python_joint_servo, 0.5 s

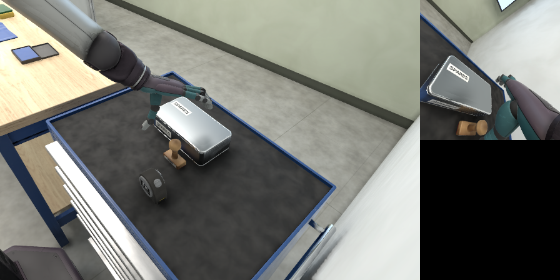R joints -84 51 -5 90 72 -21 -75, 246 606 106, 39 4 -92, 30 94 17, 96, tips 15 -36 107, 21 130 107, 4 131 108, -12 130 105, -31 125 83. Torso joints 880. Camera 649 261 573, -45 54 -71, 69 71 10
arm.servo_j([-1.463, 0.888, -0.095, 1.578, 1.256, -0.359, -1.304])
arm.gripper.move(0.096)
arm.move_thumb(0.015, -0.036, 0.107)
arm.move_index(0.021, 0.130, 0.107)
arm.move_middle(0.004, 0.131, 0.108)
arm.move_ring(-0.012, 0.130, 0.105)
arm.move_little(-0.031, 0.125, 0.083)
torso.move(0.880)

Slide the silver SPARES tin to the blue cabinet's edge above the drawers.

arm.servo_j([-1.502, 1.003, -0.058, 1.336, 1.673, -0.371, -2.101])
arm.move_middle(0.004, 0.130, 0.108)
arm.move_ring(-0.012, 0.131, 0.105)
